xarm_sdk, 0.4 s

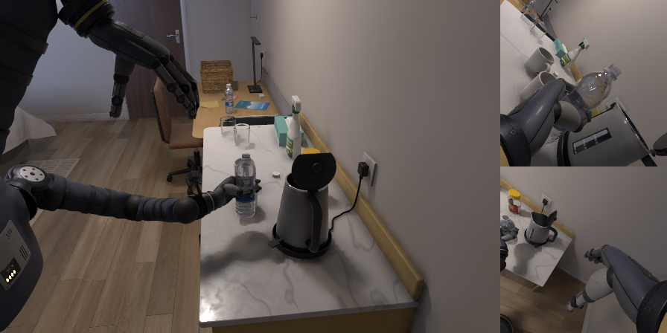R 519 -122 522, 0 0 -100, 100 0 0, 96, tips 15 -12 123, 21 106 124, 4 106 125, -13 107 122, -28 104 102. L 727 210 154, 99 -13 0, -13 -99 0, 12, tips 19 -37 120, 20 -70 124, 2 -58 127, -12 -66 120, -27 -76 110. Camera 615 -645 697, 10 87 -48, 99 -11 0
right.set_servo_cartesian([519.5, -122.3, 521.9, -180.0, 0.0, 90.0])
right.set_gripper_position(850)
right.move_thumb(14.9, -11.9, 123.1)
right.move_index(21.1, 105.6, 124.2)
right.move_middle(3.9, 106.2, 125.3)
right.move_ring(-12.6, 106.7, 121.6)
right.move_little(-28.2, 104.3, 102.2)
left.set_servo_cartesian([727.3, 210.1, 154.4, 23.4, -89.8, 149.1])
left.set_gripper_position(108)
left.move_thumb(19.0, -36.6, 120.5)
left.move_index(20.0, -70.1, 124.3)
left.move_middle(2.5, -57.6, 127.4)
left.move_ring(-12.0, -65.8, 120.0)
left.move_little(-27.4, -75.7, 109.5)

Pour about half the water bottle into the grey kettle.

right.set_servo_cartesian([518.6, -122.4, 522.2, -180.0, 0.0, 90.0])
left.set_servo_cartesian([785.8, 247.4, 199.4, 79.2, -89.8, 83.9])
left.set_gripper_position(0)
left.move_thumb(21.2, -71.6, 103.5)
left.move_index(20.5, -63.9, 123.3)
left.move_middle(5.4, -35.2, 117.8)
left.move_ring(-12.1, -61.7, 120.2)
left.move_little(-27.6, -71.3, 109.1)
